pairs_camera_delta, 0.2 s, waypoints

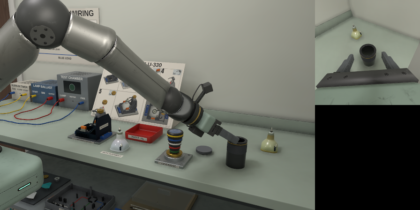R 207 88 845, 80 46 39, 30 25 -92, 81. Base. Camera 405, 2 -97 -26

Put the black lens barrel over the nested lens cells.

position x=+4 y=+0 z=+0 rotation rx=+0.5 ry=+0.1 rz=-0.5 grip=+5 | base forward=+0 left=+0 turn_left=+0.0
